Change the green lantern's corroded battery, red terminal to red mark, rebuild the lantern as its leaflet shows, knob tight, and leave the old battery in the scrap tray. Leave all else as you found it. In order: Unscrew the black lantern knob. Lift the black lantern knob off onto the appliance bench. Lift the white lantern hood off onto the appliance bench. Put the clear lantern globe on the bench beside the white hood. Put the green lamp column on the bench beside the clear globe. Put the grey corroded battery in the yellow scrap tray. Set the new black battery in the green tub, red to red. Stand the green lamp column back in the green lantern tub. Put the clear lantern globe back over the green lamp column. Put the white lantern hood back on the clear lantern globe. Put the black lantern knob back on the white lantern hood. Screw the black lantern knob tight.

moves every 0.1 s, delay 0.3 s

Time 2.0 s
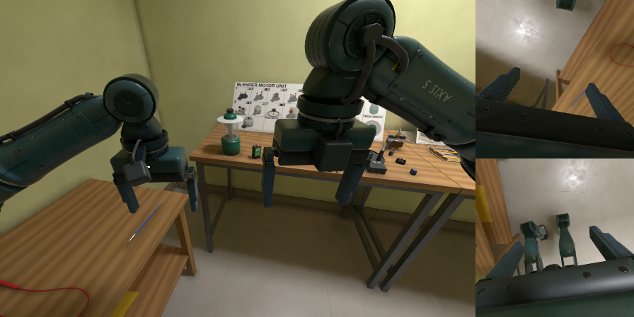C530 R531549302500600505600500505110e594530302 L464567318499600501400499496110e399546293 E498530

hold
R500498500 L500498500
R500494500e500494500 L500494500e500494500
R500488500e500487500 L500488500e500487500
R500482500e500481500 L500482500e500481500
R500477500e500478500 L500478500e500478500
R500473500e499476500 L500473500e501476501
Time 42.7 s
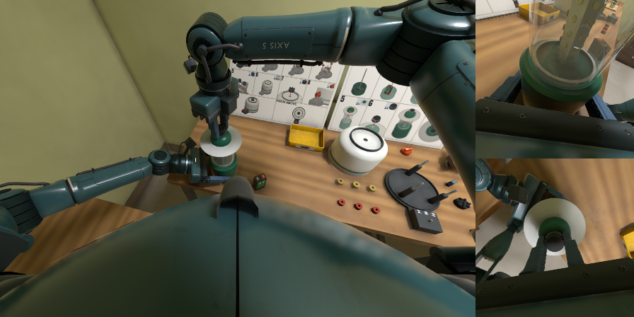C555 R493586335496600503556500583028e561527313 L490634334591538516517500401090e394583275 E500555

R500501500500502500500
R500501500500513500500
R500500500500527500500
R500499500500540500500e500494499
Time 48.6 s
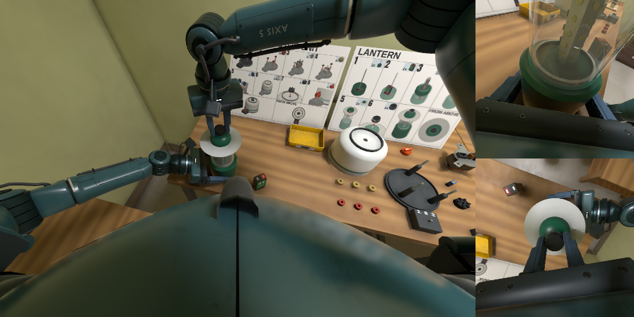C555 R484586333502600495404500471029e558515311 L490634334591539516517500401090e394583275 E500555

R500499500500453500500
R500499499500453500500
R500499500500453500500
R500499500500453500500
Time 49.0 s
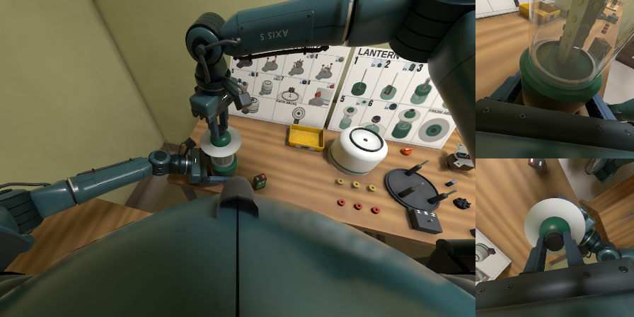C555 R485586329504600498453500412029e559518312 L490634334591539516517500401090e394583275 E500555

R500499500500454500500
R500499500500454500500e501501500
R500499499500453500500
R500499499500453500500
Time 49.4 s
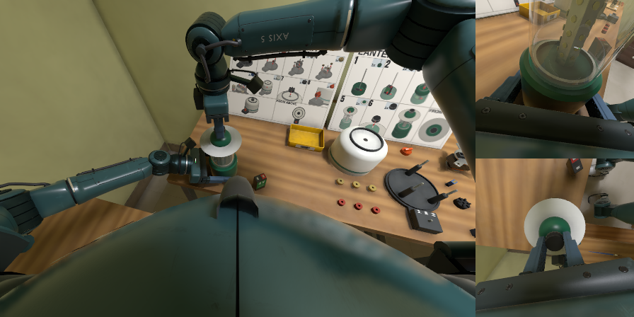C555 R488586328505600501521500402029e560521313 L490634334591539516517500401090e394583275 E500555

R500499500500453500500
R500499500499453500500
R500500500499454500500
R500500500500454500500
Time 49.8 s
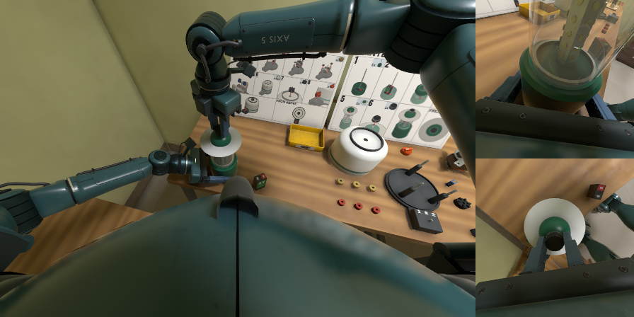C555 R491586328503600504578500438029e560522313 L490634334591539516517500401090e394583275 E500555

R500500500500453500500
R501500500500453500500
R500500500500453500500
R500500500500455500500
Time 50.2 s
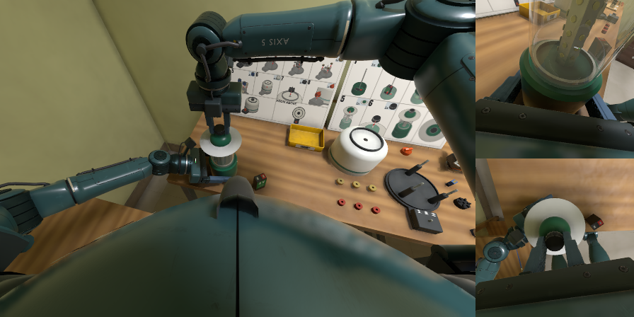C555 R493586331500600505600500503029e561525313 L490634334591539516517500401090e394583275 E500555

R500500500500463500500
R500499500500473500500e499498500
R501498500500485500500
R501496500
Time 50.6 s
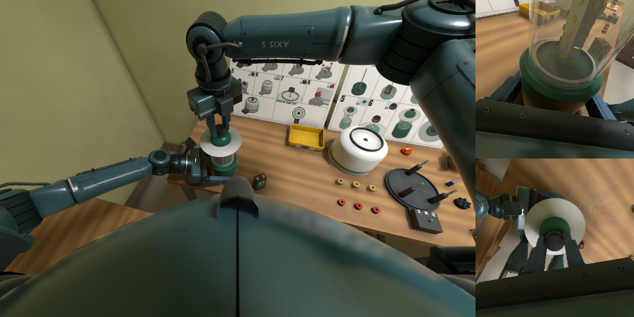C555 R493586334497600504575500566029e561527313 L490634334591539516517500401090e394583275 E500555

R501495500
hold
hold
hold
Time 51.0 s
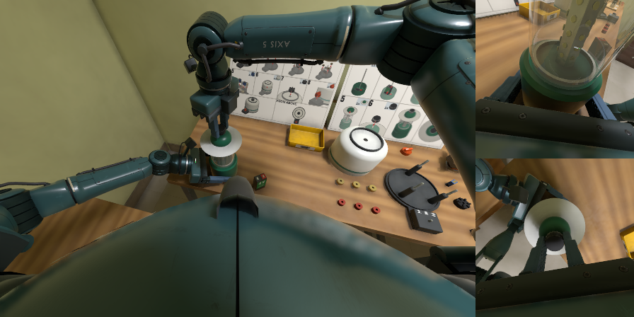C555 R493586336496600503556500583029e561527313 L490634334591539516517500401090e394583275 E500555

R499499500
R499501499500500500515
hold
R500500500
hold
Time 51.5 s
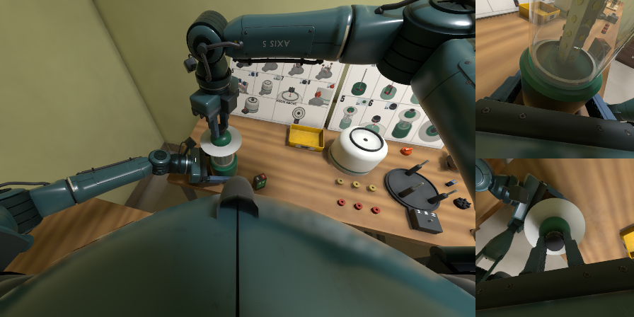C555 R493586336496600503556500583029e561527313 L490634334591539516517500401090e394582275 E500555

R500502500500502500500
R501501499500513500500
R501500499500527500500
R500500500500540500500
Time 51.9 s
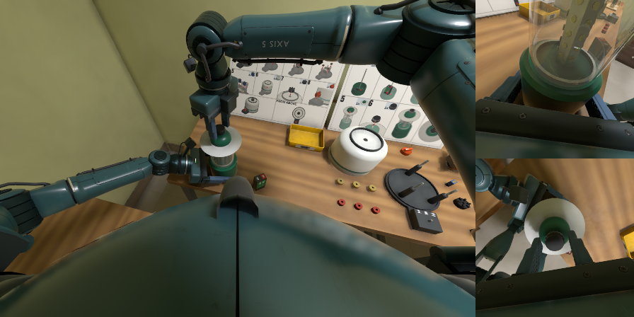C555 R492586336496600503556500583044e561527313 L490634334591539516517500401090e394583275 E500555

R500500500500548500500
R500500499500552500500
R500499499500553500500
R499499500500553500500e498493499
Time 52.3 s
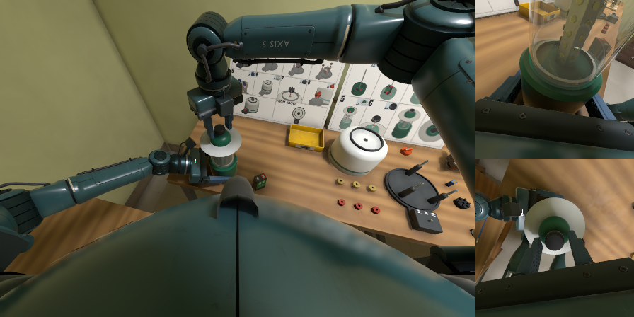C555 R493586333497600504587500549044e561526313 L490634334591539516517500401090e394583275 E500555

R499500500500553500500
R500500500500553500500
R500500500500553501500
R500500501500553501500e499493499
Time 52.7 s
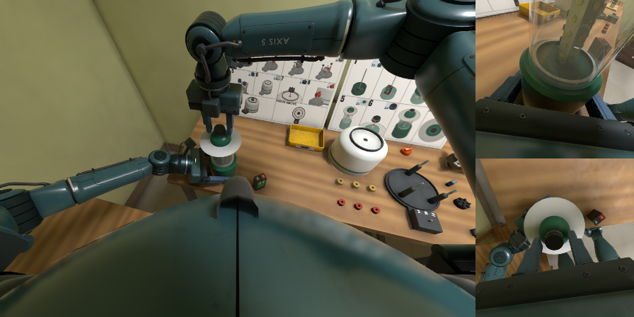C555 R492586329501600505596500473044e561524313 L490634334591539516517500401090e394583275 E500555

R500501501500553500500
R500500500500553500500
R500500499500553500500
R501500500500553500500
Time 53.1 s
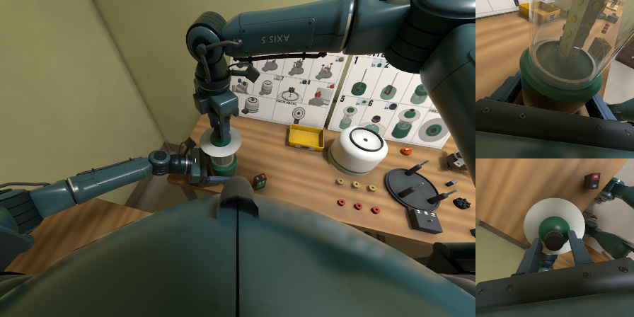C555 R490586328504600503557500418044e560522313 L490634334591539516517500401090e394583275 E500555

R500500500500553500500e498492498
R500499500500553500500
R500499500500553500500
R500500500500553500500
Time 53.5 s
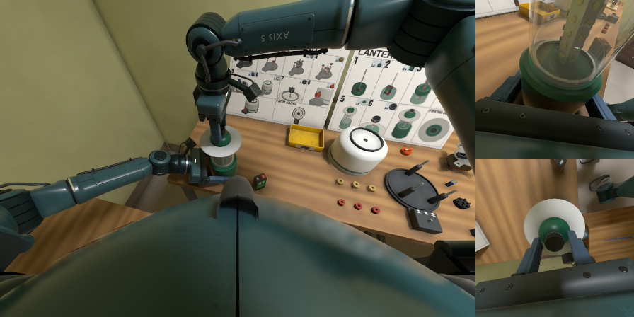C555 R486586328505600499471500404044e560520312 L490634334591539516517500401090e394583275 E500555

R500501500500553500500
R500500500500553500500e496489497
R500500500500553500500
R500500500500552500500
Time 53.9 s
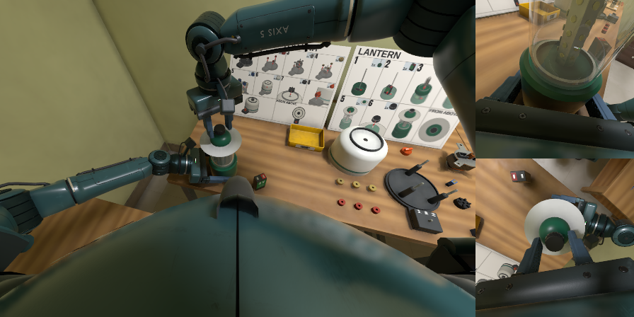C555 R484586332502600496412500453044e559516311 L490634334591539516517500401090e394583275 E500555

R500500500500552500500
R501499500500553500500
R500500499500553500500
R500500500500553500500
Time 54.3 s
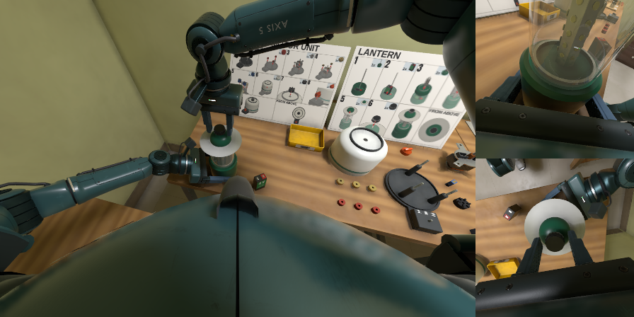C555 R485586335499600495404500530044e557512310 L490634334591539516517500401090e394583275 E500555

R499500500500551500500e492487494
R500500500500542500500
R500500500500531500500
R501500500500516500500
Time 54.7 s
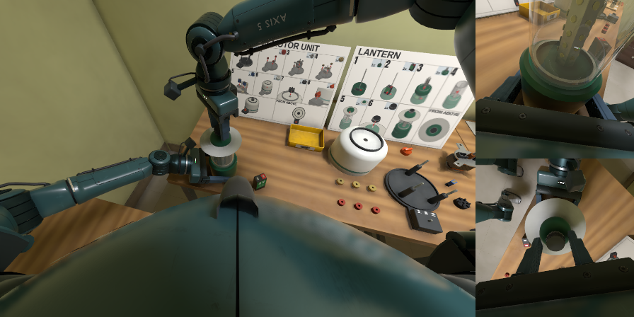C555 R488586337496600498454500589044e555508309 L490634334591539516517500401090e394583275 E500555

R500500500500505500500
hold
hold
R500500500500500500460
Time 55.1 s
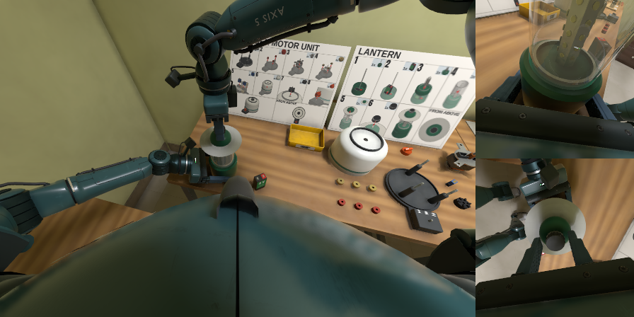C555 R490586337495600500490500600044e553504307 L490634334591539516517500401090e394583275 E500555

R500500500500500500460
R500500500500499500460
hold
hold
hold
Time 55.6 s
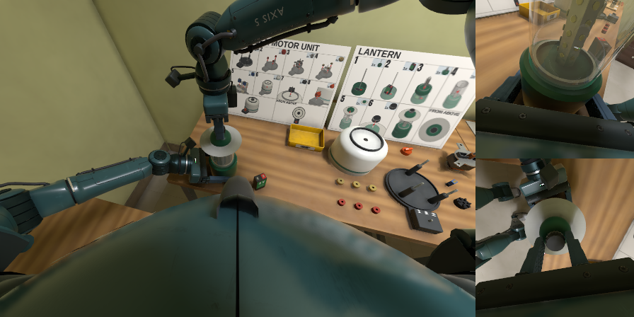C555 R490586337495600500491500600032e553504307 L490634334591539516517500401090e394583275 E500555

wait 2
R500500500500491500500
R500500500500479500500
R500500500499467500500
R500500500500459500500
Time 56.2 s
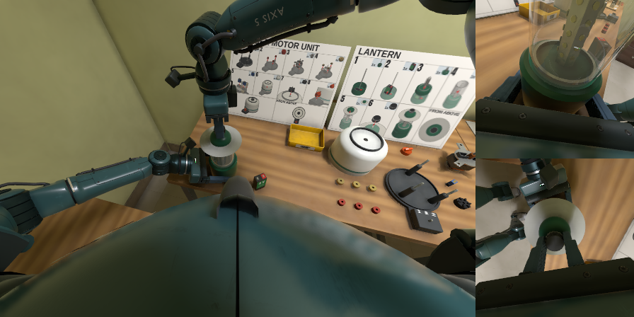C555 R490586337495600500490500599029e553504307 L490634334591539516517500401090e394583275 E500555

R500500500500455500500
R500500500500453500500
R500500500500453500500
R500500500500453500500
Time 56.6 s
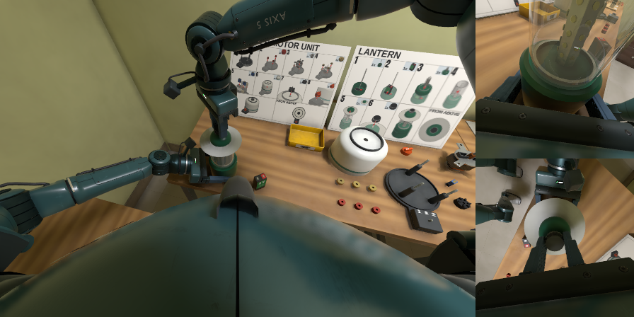C555 R487586337496600497440500580029e555507308 L490634334591539516517500401090e394583275 E500555

R500500500500453500500
R500499500500454500500
R500499500500454500500
R500499500500453500500
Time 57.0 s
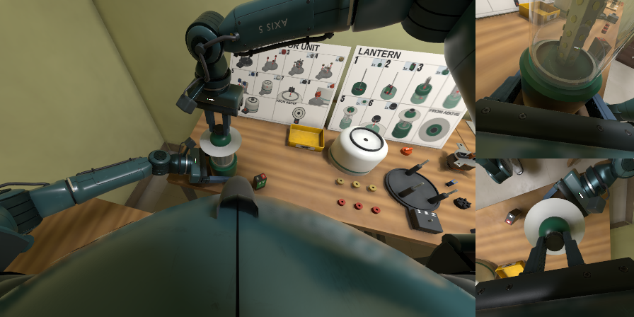C555 R484586335499600495403500523029e557512310 L490634334591539516517500401090e394583275 E500555

R500499500500453500500
R500500500500453500500e502504501
R500500500500454500500
R500500499500454500500
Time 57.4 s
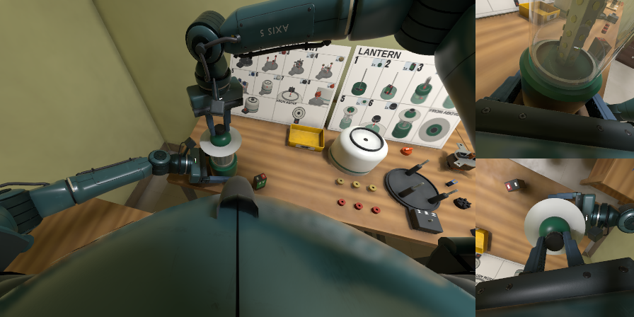C555 R484586332502600496411500455029e558515311 L490634334591539516517500401090e394583275 E500555

R500500500500453500500
R501500500500453500500
R501500500500453500500
R500500499500453500500
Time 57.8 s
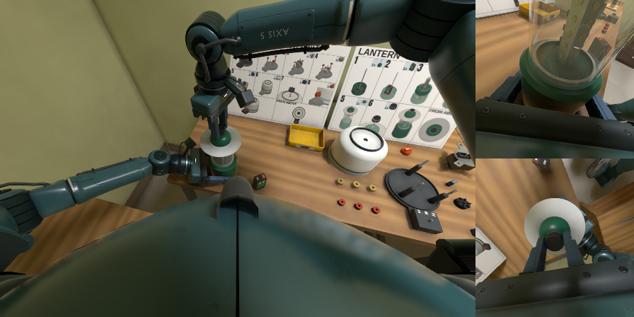C555 R485586329504600498452500412029e559518312 L490634334591539516517500401090e394583275 E500555

R500500499500453500500
R500501500500454500500
R500501500500454500500
R500500500500453500500e501501500
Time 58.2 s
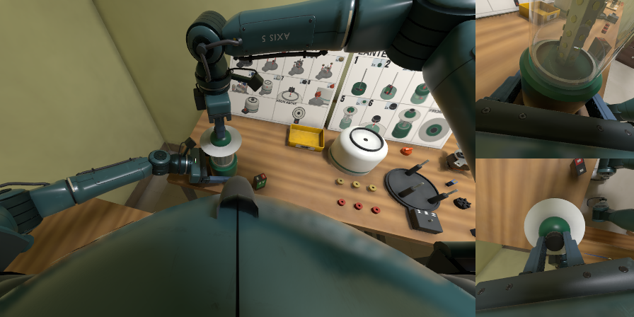C555 R488586328504600502529500404029e560521313 L490634334591539516517500401090e394583275 E500555

R500500500500453500500
R500500500500454500500
R500500500500454499500
R500500500500453500500
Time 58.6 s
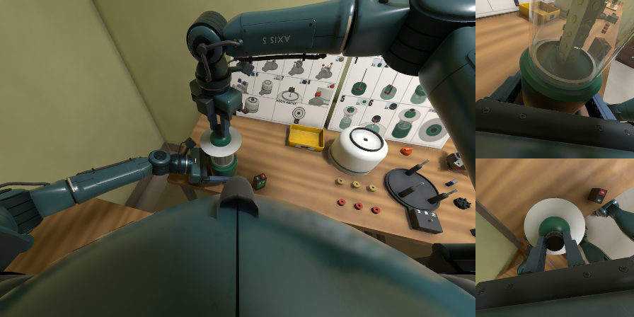C555 R492586329502600504584501445029e561523313 L490634334591539516517500401090e394583275 E500555

R500500500500453500500
R500501500500454500500
R500500500500454500500
R501500500500455500500
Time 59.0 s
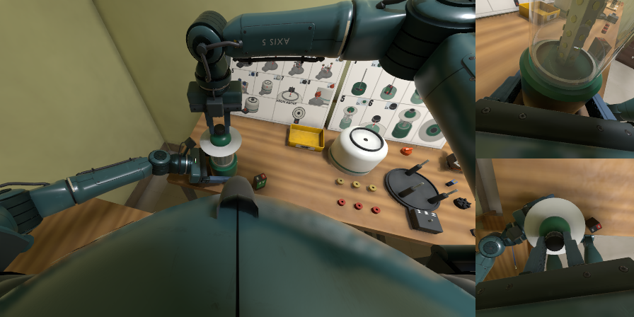C555 R493586331499600505599500512029e561525313 L490634334591539516517500401090e394583275 E500555

R500500500500463500500
R500500500500473500500
R499497500500486500500
R499495499
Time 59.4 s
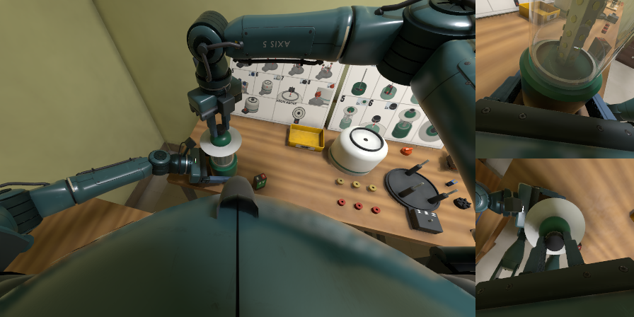C555 R493586335496600503571500571029e561527313 L490634334591539516517500401090e394583275 E500555

R500496499500499500500
hold
hold
hold
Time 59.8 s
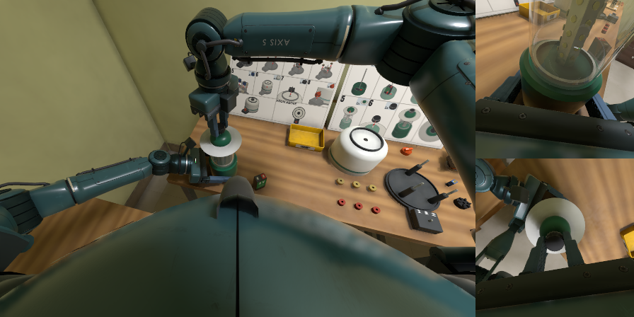C555 R492585335496600503557500582029e561527313 L490634334591539516517500401090e394583275 E500555

R500495500
R501491501
R501487501500501500500
R503486501500502500500
R511489500500505500500e510490498
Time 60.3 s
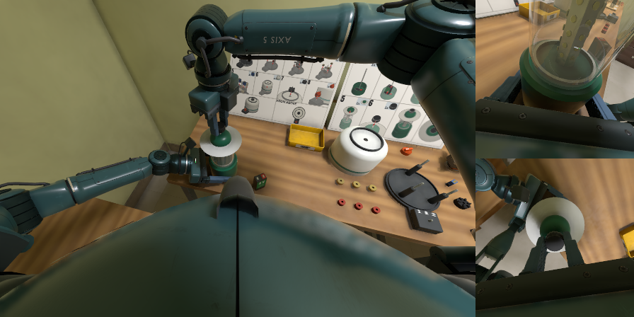C555 R493584335496600502556500583029e561527313 L490634334591539516517500401090e394583275 E500555

R521493499500508499500
R530497498500512500500
R535499497500514500500
R538503496500515500500
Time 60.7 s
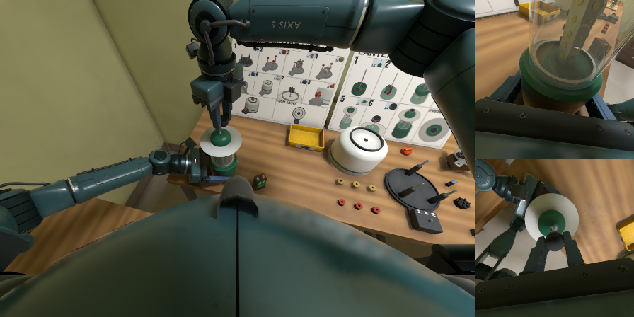C555 R496578335496600503561500580029e564524313 L490634334591539516517500401090e394583275 E500555

R539507495500516500500
R536513495499516500500
R533519494499515499500
R532525494500514499500
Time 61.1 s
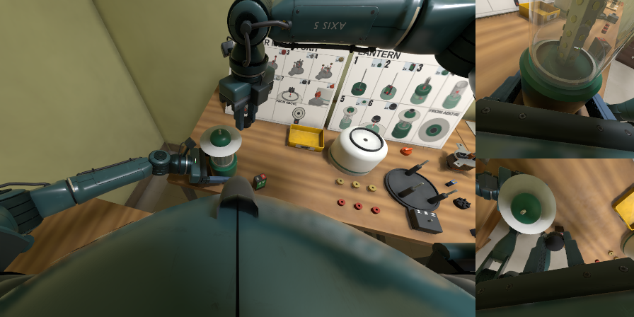C555 R512579333496600504576500565029e577523310 L490634334591539516517500401090e394583275 E500555

R533528494500514500500
R534531493500514500500e528512486
R533532493500514500500e526510485
R532533493500514500500e526514484
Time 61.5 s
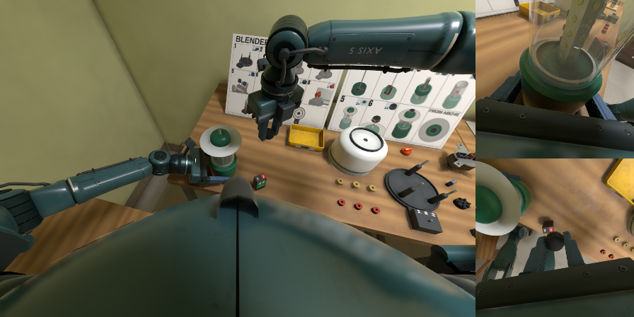C555 R527588329498600504589500546029e591526306 L490634334591539516517500401090e394583275 E500555

R532534493500514500500e523517484
R532533494500514500500e523515483
R531531495500513500500e520513483
R529529494500512500500
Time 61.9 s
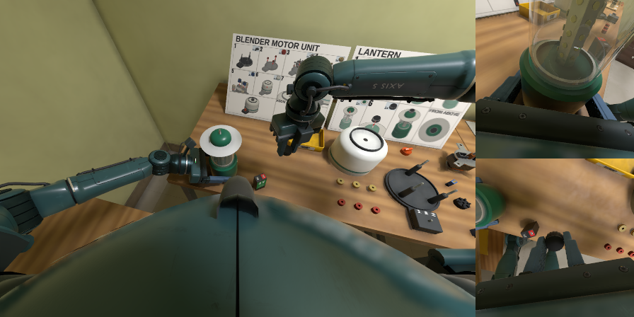C555 R541602325498600505596500526029e603532299 L490634334591539516517500401090e394583275 E500555

R525528494500511500500
R517526496500508500500
R510525497500505499500
R505524498
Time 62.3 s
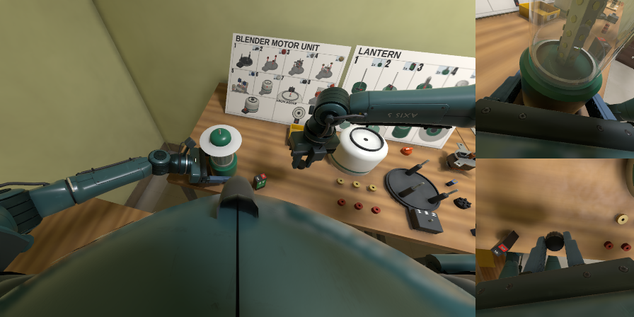C555 R554615322499600505600501508029e612538292 L490634334591539516517500401090e394583275 E500555

R502523499
R501522500
R500521500
R500517500
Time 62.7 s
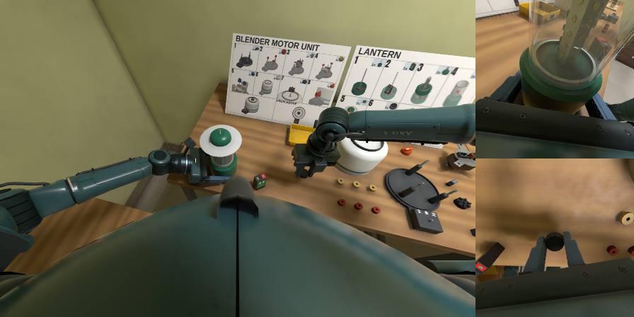C555 R558625320500600505600500501029e614543289 L490634334591539516517500401090e394583275 E500555

R499512499
R500506499
hold
hold
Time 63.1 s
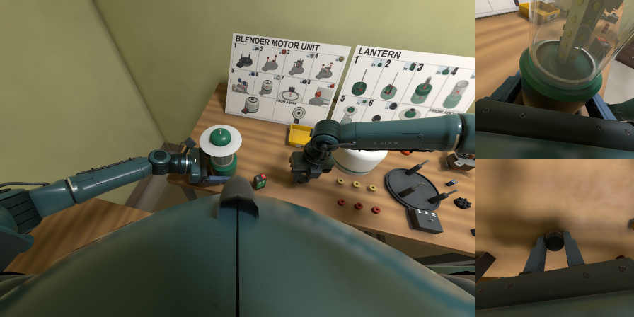C555 R558634320500600505600500501029e612547290 L490634334591539516517500401090e394583275 E500555

R501502500
hold
R501503500
hold
hold
R501503500500500500521
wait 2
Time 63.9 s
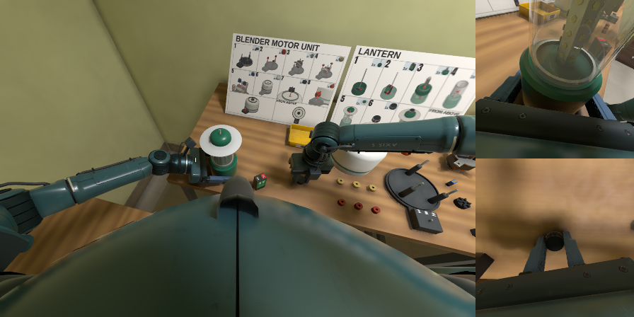C555 R558635320500600505600500501029e612548291 L490634334591539516517500401090e394583275 E500555

hold
hold
hold
hold
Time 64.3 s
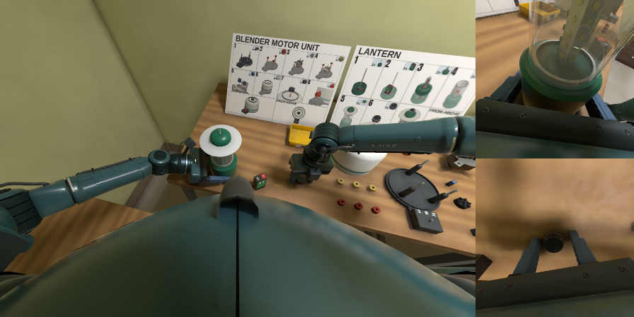C555 R558636320500600505600500501050e612548290 L490634334591539516517500401090e394583275 E500555

hold
R500492500500500500503
R500483500500500500507
R500474501
R499470501500500500504e504484498
R497467501e503482499
R492467502500500500503
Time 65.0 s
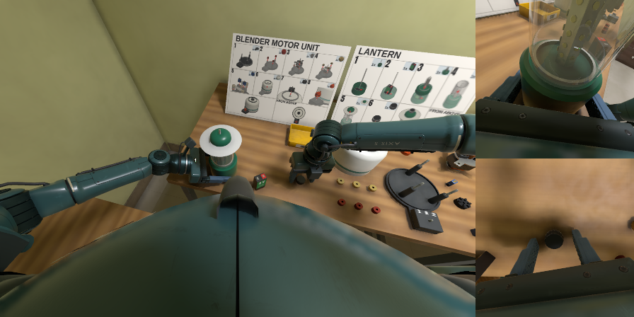C555 R558632320500600505600500501057e613546290 L490634334591539516517500401090e394583275 E500555

R484466504
R477466507499500500504
R474466508
R473465508500500500503
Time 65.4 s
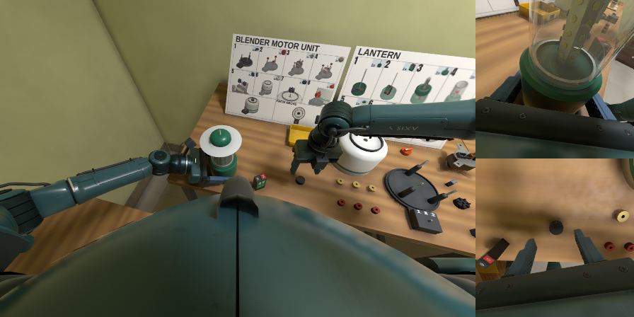C555 R556619320500600505600500501064e614540289 L490634334591539516517500401090e394583275 E500555

R473465508
R473466508500500500503
R472466507e479482514
R472465507500500500504e477479513
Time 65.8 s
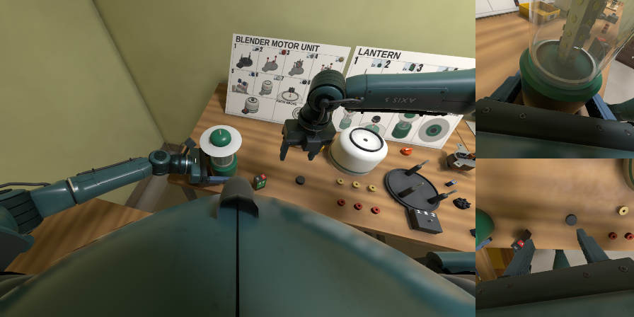C555 R546604324500600505600500501071e608534295 L490634334591539516517500401090e394583275 E500555

R474464506
R475466505
R474471505
R472477505
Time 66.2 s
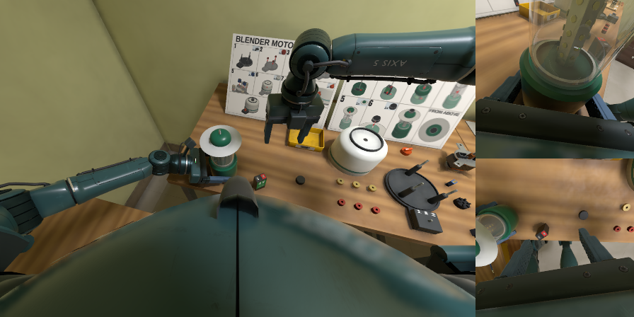C555 R534588327500600505600500501078e599527302 L490634334591539516517500401090e394583275 E500555

R470486504
R469494503500500500503
R468499503
R467500502
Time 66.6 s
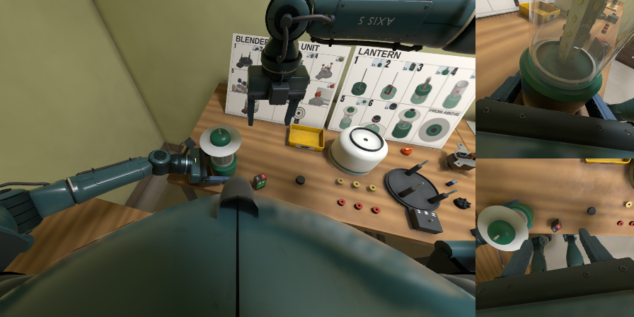C555 R522575329500600505600500501078e589520306 L490634334591539516517500401090e394583275 E500555

R467501502
R468501503
R470503503
R474505502
